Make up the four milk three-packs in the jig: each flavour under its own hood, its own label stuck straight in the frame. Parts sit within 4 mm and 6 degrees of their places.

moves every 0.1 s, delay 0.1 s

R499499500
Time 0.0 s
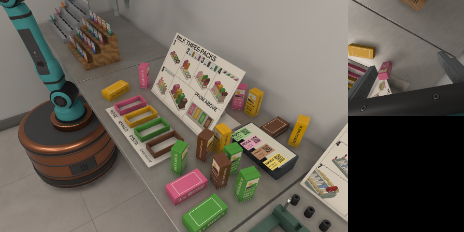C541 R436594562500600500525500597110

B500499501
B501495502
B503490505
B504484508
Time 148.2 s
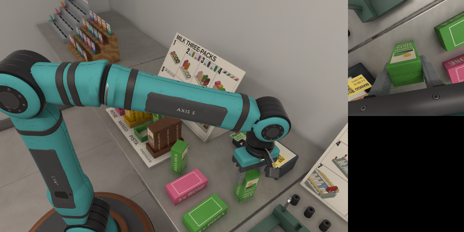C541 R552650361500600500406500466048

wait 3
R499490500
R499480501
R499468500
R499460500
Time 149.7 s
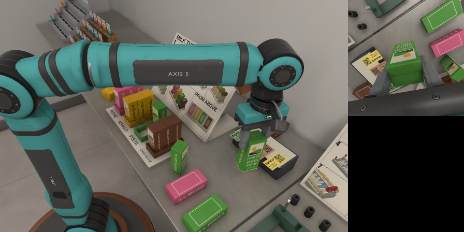C541 R548615365500600500403500474048

R449491542500522500500
R449496542501523500500
R450499542501524500500
R451499542501524500500
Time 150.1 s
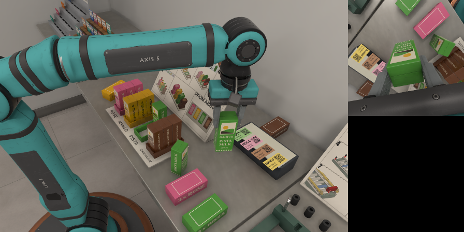C541 R531611379500600499400500499048

R451498542501524500500
R451498542500523500500
R449496542500523500500
R449497542501523500500
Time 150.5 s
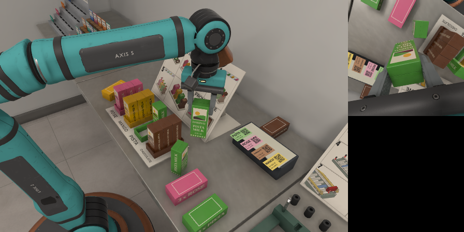C541 R515611393500600499404500527048

R449497543501523500500
R449498543501524500500
R450499542501524500500
R450498540501524500500
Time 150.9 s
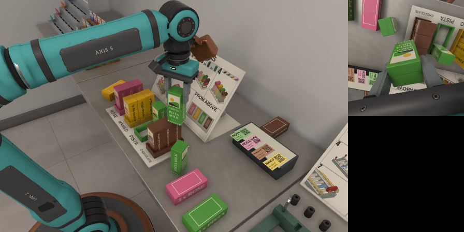C541 R498610407500600499415501552048

R449498540501523500500
R449500540501523500500
R456512537500520501500
R466526532500517501500
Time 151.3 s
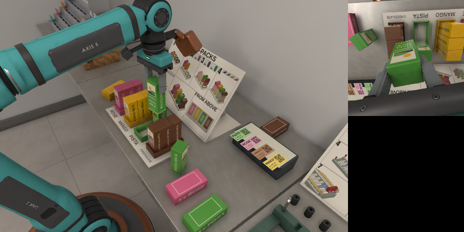C541 R482610421501600499432501573048

R480538522
R491543513501505500500
R499543506
R503540503501501500500
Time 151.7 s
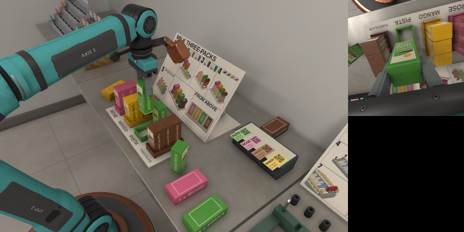C541 R473620430500600499444501583048

R504534502
R504529501
R502523501
R501517501
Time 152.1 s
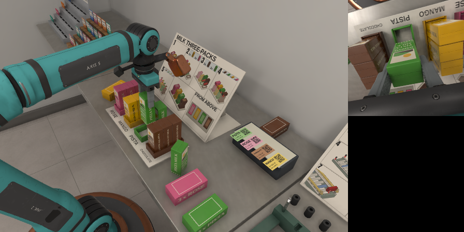C541 R474633431500600500445500583048

R500510501
hold
hold
hold
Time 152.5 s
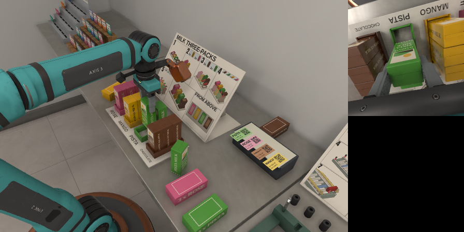C541 R475638431500600500445500583048

hold
R500499500
R501501500
R502503501500499500500
R503505501
R502506501
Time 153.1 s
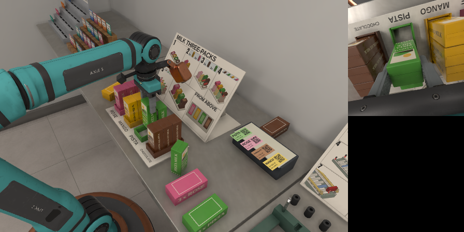C541 R475639431500600500444500583048

R502506501
R501505500
R500505500
R499506500
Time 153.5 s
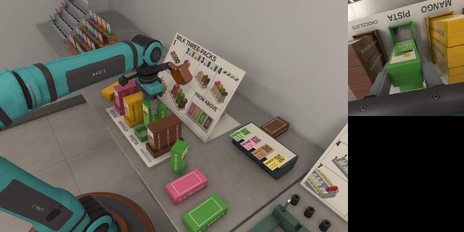C541 R476642432500600500444500583048

R499506500
R499506500
R499506499
R499506499
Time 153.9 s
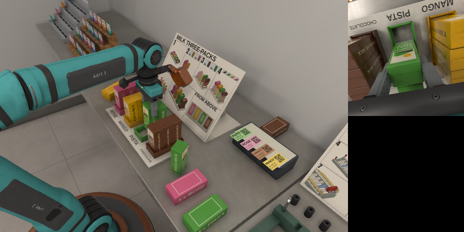C541 R476644432500600500444500583048

R499506499
R499506500
R499506500
R500506500
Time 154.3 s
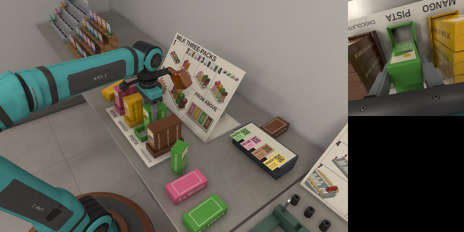C541 R476647432500600500444500583048

R500504499
hold
R499498500
R499498500
